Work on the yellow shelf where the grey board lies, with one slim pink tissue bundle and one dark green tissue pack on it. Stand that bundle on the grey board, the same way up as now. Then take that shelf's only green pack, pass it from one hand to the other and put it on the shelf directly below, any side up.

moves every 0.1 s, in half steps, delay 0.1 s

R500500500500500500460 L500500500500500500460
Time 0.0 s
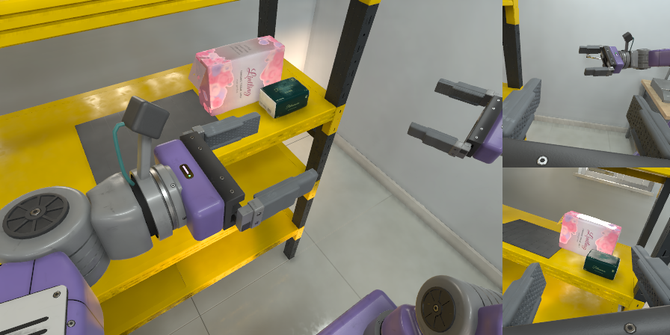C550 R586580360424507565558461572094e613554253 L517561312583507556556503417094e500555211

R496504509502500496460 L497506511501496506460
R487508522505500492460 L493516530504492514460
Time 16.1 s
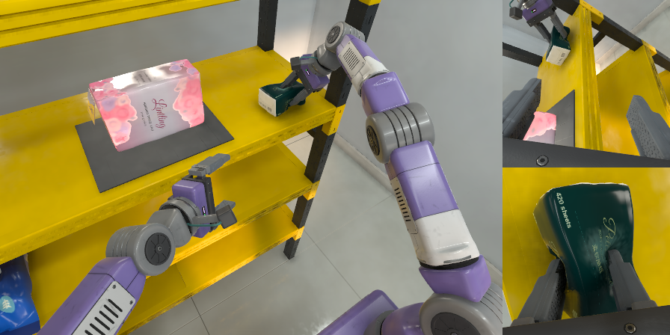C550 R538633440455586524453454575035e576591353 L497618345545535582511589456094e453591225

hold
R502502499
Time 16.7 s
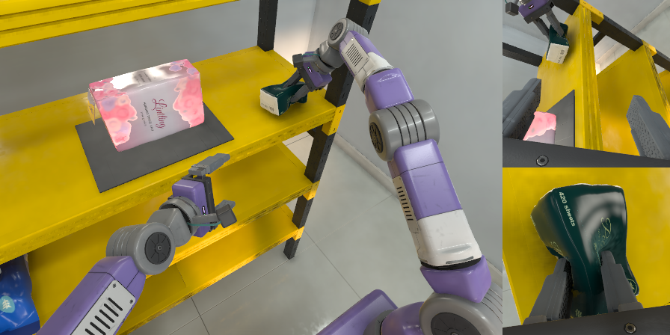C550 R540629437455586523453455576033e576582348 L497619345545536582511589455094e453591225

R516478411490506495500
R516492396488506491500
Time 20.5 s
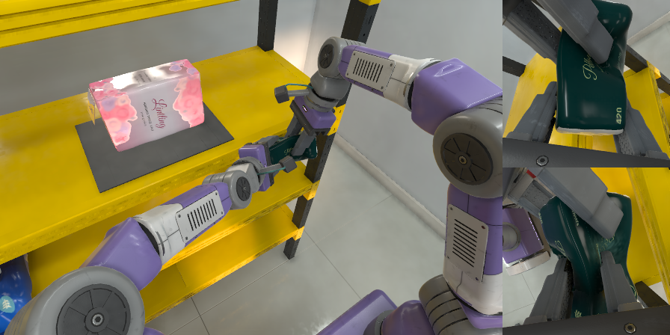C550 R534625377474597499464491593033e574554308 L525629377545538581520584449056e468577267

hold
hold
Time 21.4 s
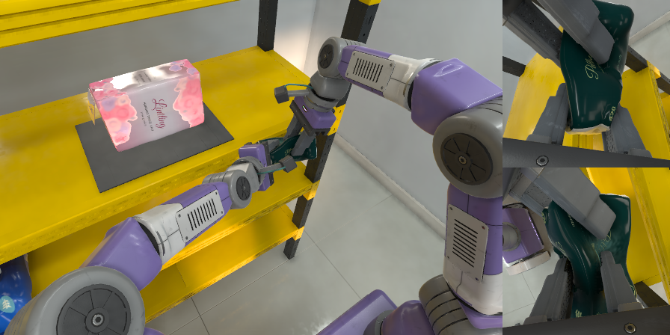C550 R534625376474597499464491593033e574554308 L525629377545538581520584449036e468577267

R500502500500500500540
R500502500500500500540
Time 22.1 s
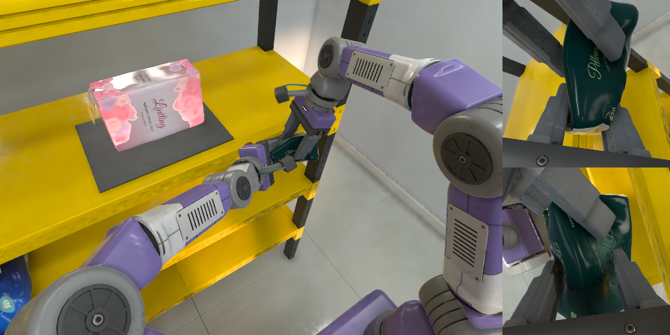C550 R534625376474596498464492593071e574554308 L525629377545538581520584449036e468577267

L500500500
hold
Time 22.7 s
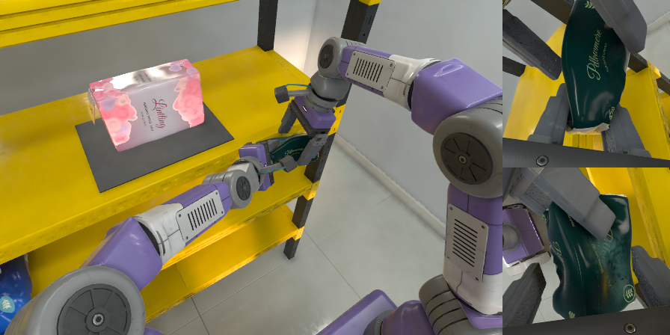C550 R534625376474596498464492593094e574554308 L525629377545538581520584449036e468577267

R507472500
R514450501
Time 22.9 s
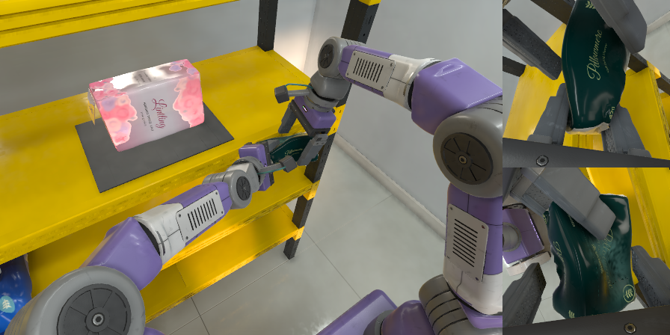C550 R534624376474596498463492593094e575553308 L525629377545538581520584449036e468577267

R522432501
R532426502 L500508500499498498500
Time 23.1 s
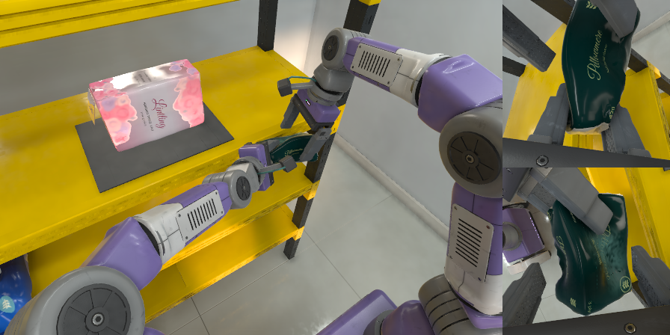C550 R536618377474596499464491593094e578552307 L525629377545538581520584449036e468577267

R553440503 L493532500496490493500
R573460505e545490494 L488560500491482489500
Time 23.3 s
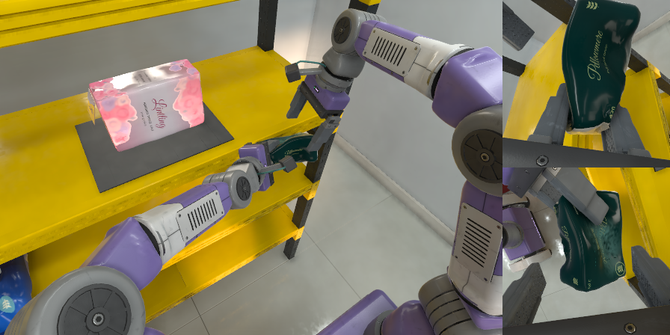C550 R540609377474596499464491593094e582551307 L525630377544538581522583449035e468577268

R579476503e547492492 L487582498489478486500
R574484502 L485596498487474482500
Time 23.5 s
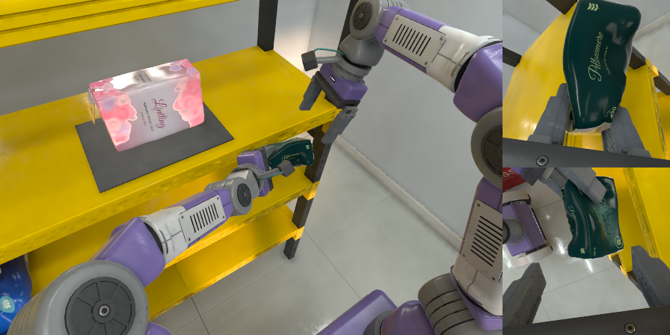C550 R549606377473596499464491593094e587550306 L523638377540540583530580448035e469579271

R558488502 L480600498484472482500e505526544
R539492502 L481598500484472482500e505532546
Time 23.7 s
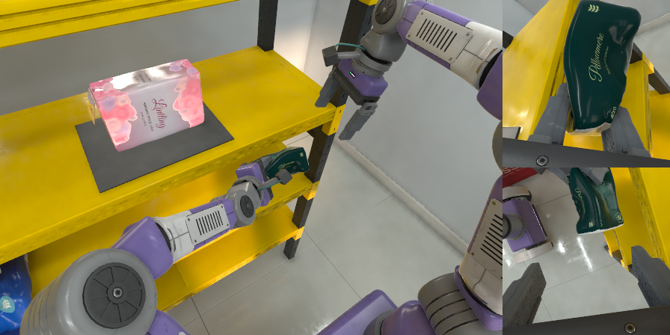C550 R557604377473596499464491593094e592550306 L521649377534541584541574447035e469582276

R519496500 L483598499485472483500
L482600497485472483500
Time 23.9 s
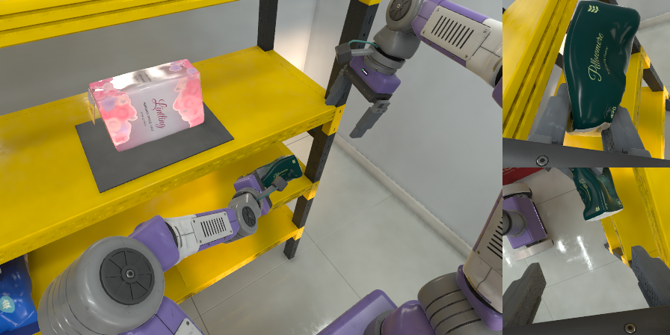C550 R560604378473596499464491593094e593549306 L519660377528544585551568448035e469587281

L481600495484472482500
L481600495484472482500
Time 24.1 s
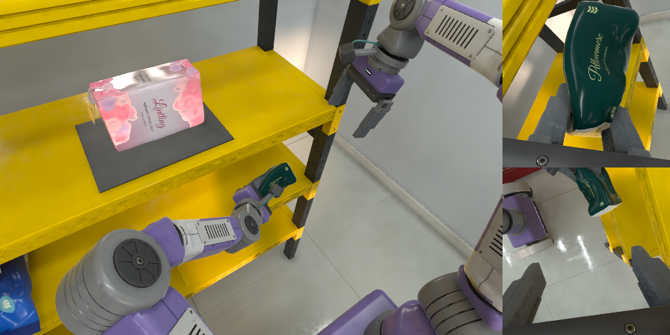C550 R560604378474596499464491593094e593549306 L517671376522548585561562450035e469593285

L484600496487472482500
L484600496487472482500
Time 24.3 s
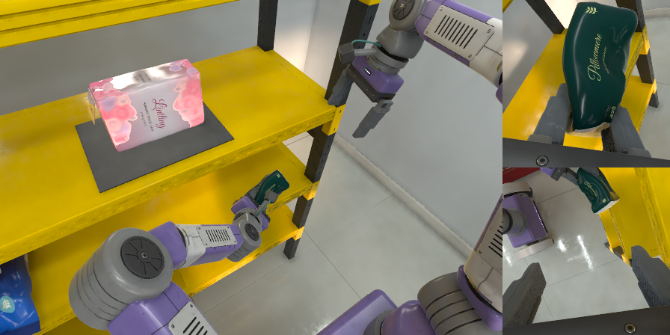C550 R560603378474596499464491593094e593549306 L515682376517551584570554453035e468601289

L484600496484474482500e501570528
L481598500484474482500e504570526
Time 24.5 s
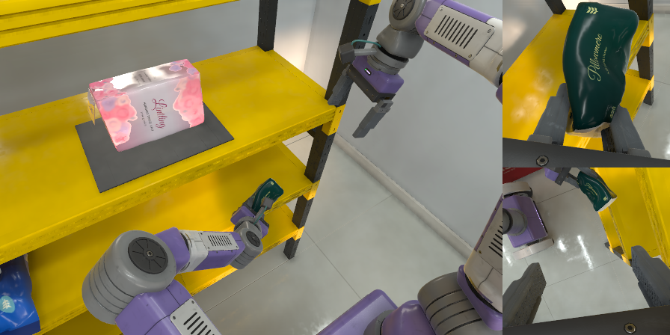C550 R560603378474596499464491593094e593550306 L514693375512555583578547458035e467609292

L475592508485472483500e503566520
L463582525488474484500e506562517
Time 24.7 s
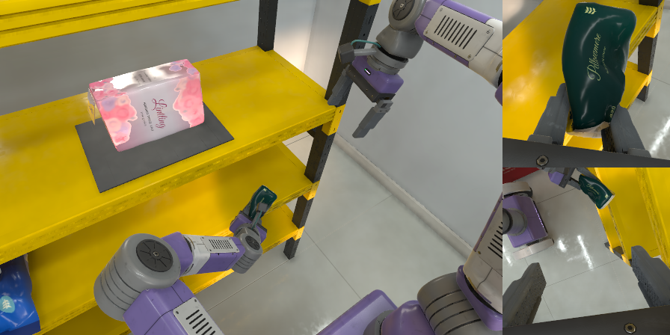C550 R560603378474596499464491593094e593550306 L512704376508559580585539464035e468617295

L449562550489480486500
L437542569491484489500
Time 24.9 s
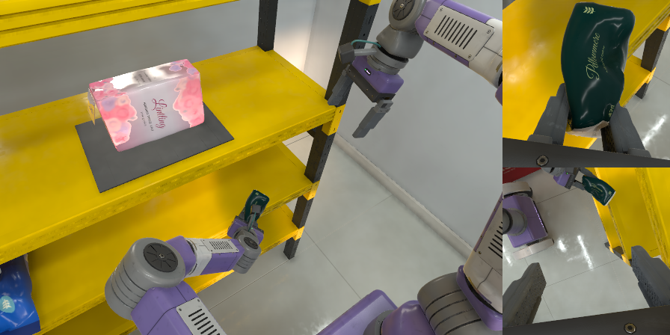C550 R560603378474596499464491593094e593549306 L507712379504562578590532470035e469623297

L435530577492484491500
L438530575492484491500
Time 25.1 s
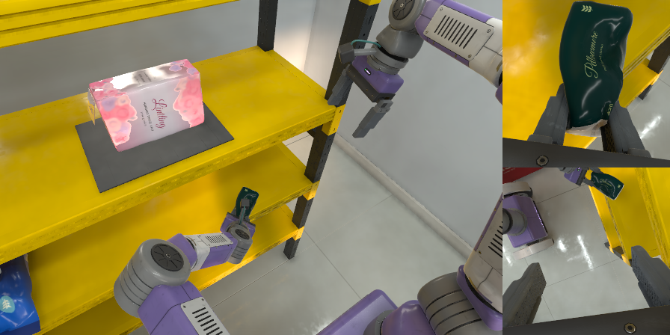C550 R560604378474596499464491593094e593549306 L500716388502565576593527475035e472626299

L439530570492486491500
L449530562493490492500
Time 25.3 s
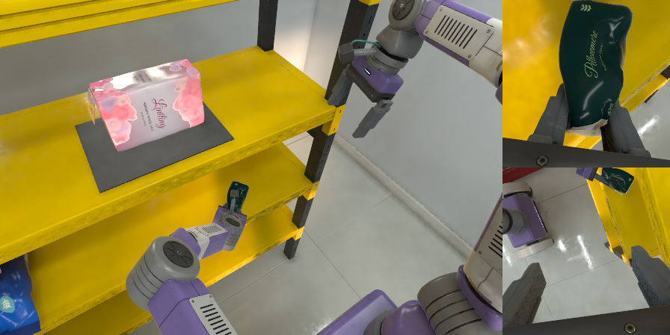C550 R560604378474596499464491593094e593549306 L493720396500567574595523479035e476629303

L466528544497494495500
L481528526499496498500
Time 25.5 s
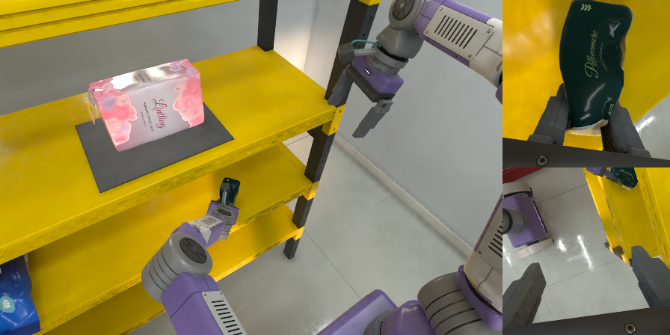C550 R560604378474596499464491593094e593549306 L488723402499569572596520482035e481633306

L488532514
L492528510
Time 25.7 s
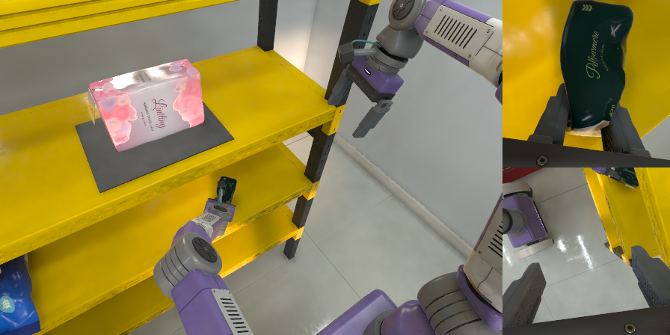C550 R560604378474596499464491593094e593549306 L486727404499569572597519483035e483637307

L498516504
L498506501
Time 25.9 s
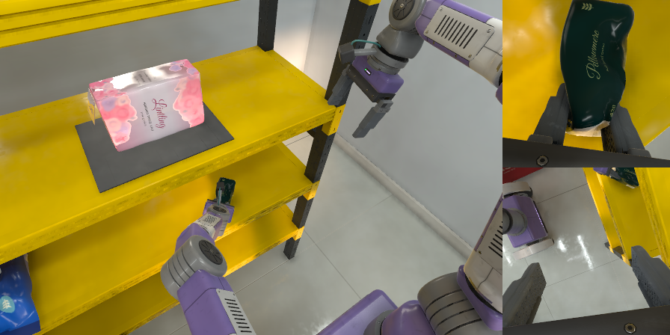C550 R560603377474596499464491593094e593549306 L485729405499569572597520483035e484639307

hold
hold
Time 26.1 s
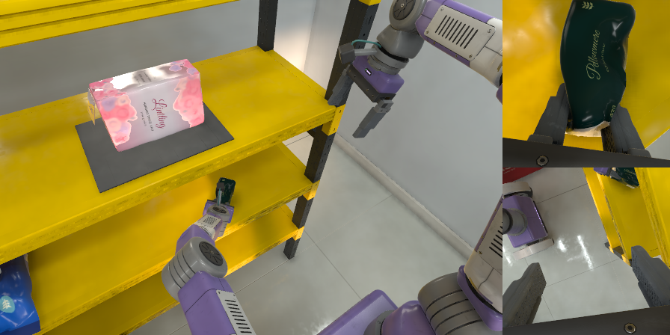C550 R560603377474596499464491593094e593549306 L485729405498569572597520483035e484639307

hold
hold
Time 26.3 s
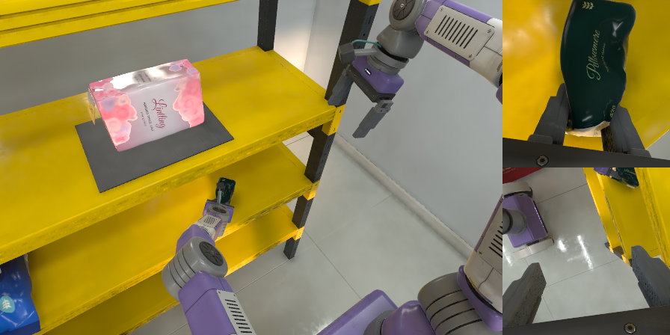C550 R560603377474596499464491593094e593549306 L485729405498569572597520483035e484639307

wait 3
L500500500
hold
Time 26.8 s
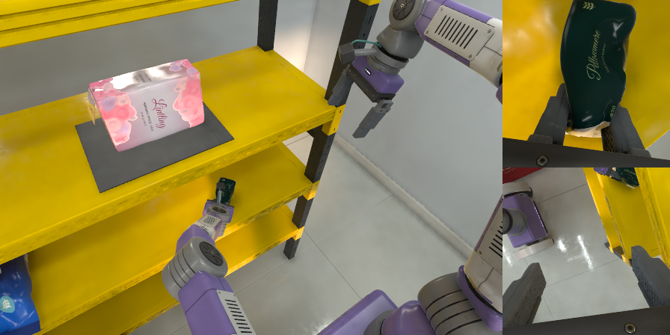C550 R560603377474596499464491593094e593549306 L485729405498569572597520483035e484639307

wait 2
L500502500500500500540
L500502500500500500540
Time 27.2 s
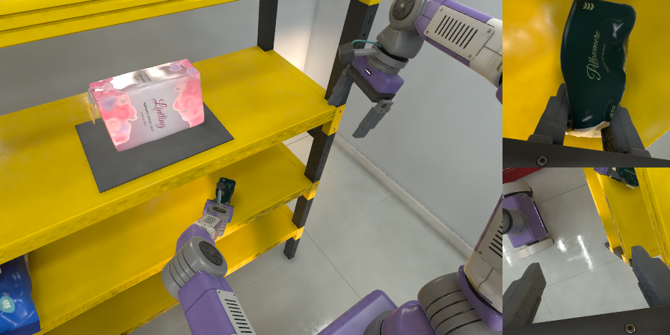C550 R560603377474596499464491593094e593549306 L485729405498569572597520483035e484639307

L500504500500500500540
L500502500500500500540
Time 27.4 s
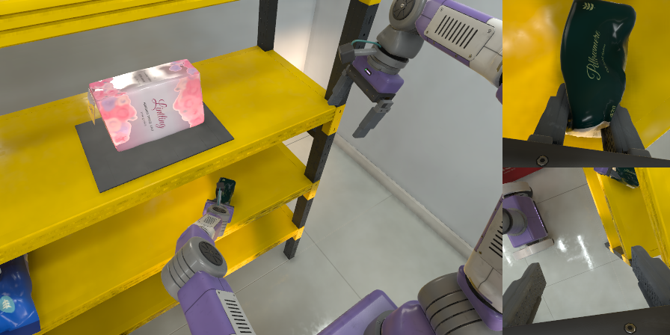C550 R560603377474596499464491593094e593549306 L485729405499569572597520483052e484639307

L498502501500500500540
L498500501500500500528
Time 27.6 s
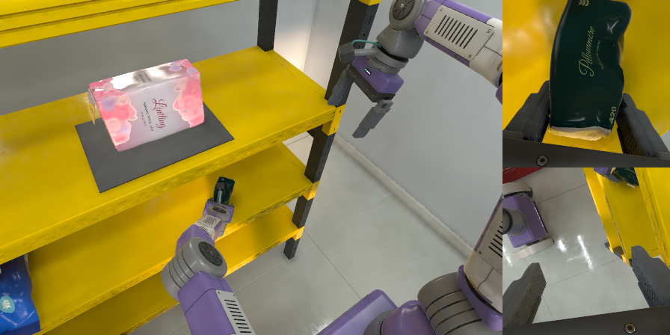C550 R560604378474596498464492593094e593549306 L485729405499569572597520483081e484639307

hold
hold
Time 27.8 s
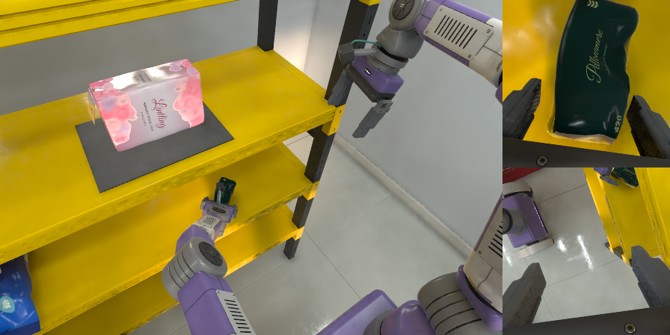C550 R560603378474596499464492593094e593549306 L485730405499569572597520483094e484639307

hold
L500486484
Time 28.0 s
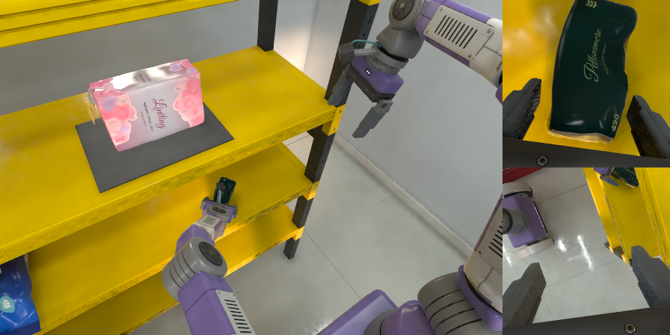C550 R560603378474596499464491593094e593549306 L485730405499569572597520483094e484639307

L500468462
L502450442
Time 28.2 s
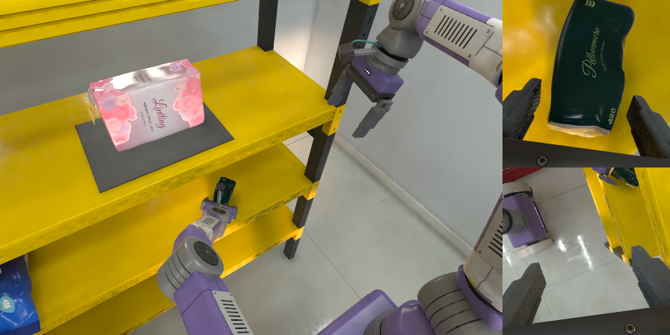C550 R560604378474596498464492593094e593549306 L485726401498569572597520483094e479635304

L509440427
L523448418
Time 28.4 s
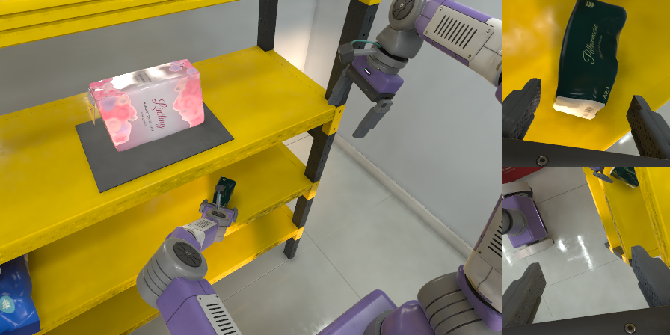C550 R560603377474596498464492593094e593549306 L486720394498569573597520484094e472627299

L541468414
L548484421e473474472
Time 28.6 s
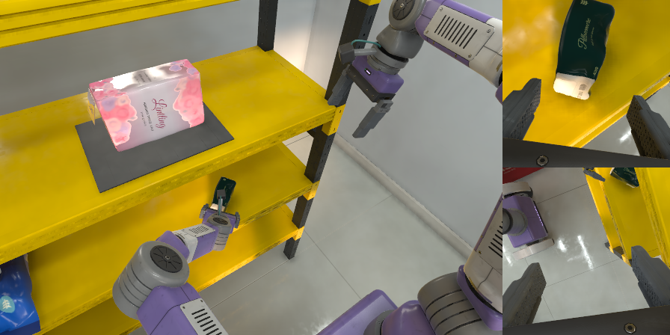C550 R560603377474596498464492593094e593549306 L490716384498569573597520483094e467623294

L544492434
L528496457
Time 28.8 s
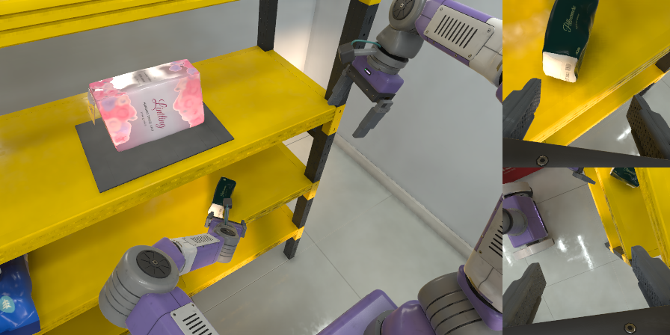C550 R560603377474596498464492593094e593549306 L495714377498569573597520484094e465620292

L512500481
L501500497
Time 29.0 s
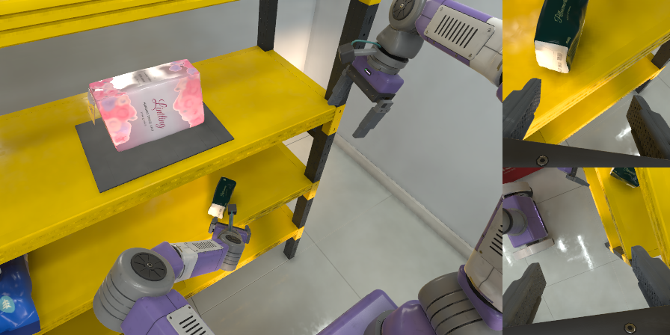C550 R560604377474596498464492593094e593549306 L496714374498569573597520483094e464620291

hold
hold
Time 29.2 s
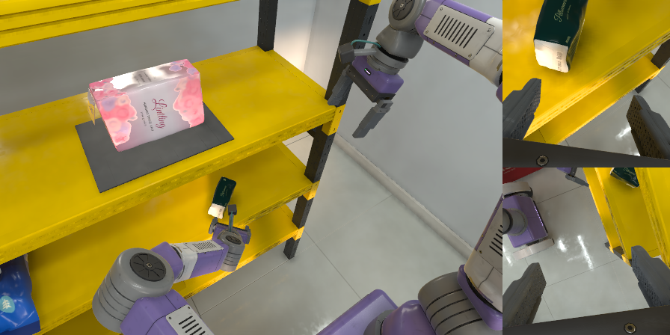C550 R560604378474596498464492593094e593549306 L496714375499569572597520483094e464620291

hold
hold
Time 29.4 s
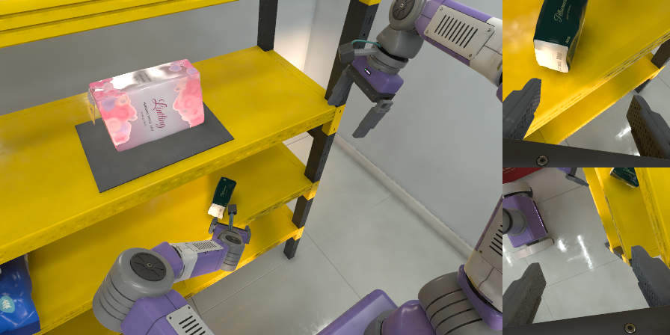C550 R560603377474596499464491593094e593549306 L496714374499569572597520483094e464620291

hold
hold
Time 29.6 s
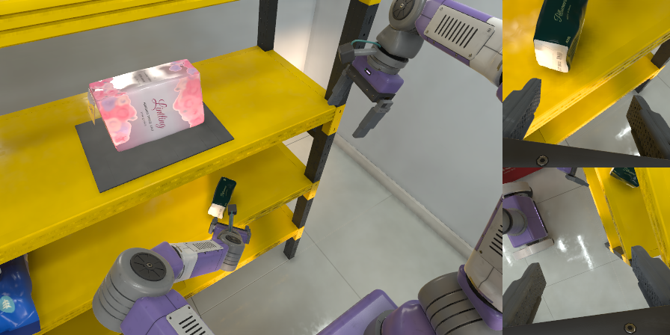C550 R560603378474596499464491593094e593549306 L496714375499569572597520483094e464620291

hold
hold
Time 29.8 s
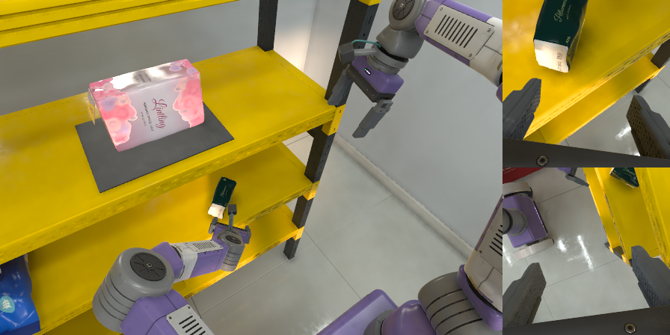C550 R560603378474596499464491593094e593549306 L496714374499569572597520483094e464620291

done
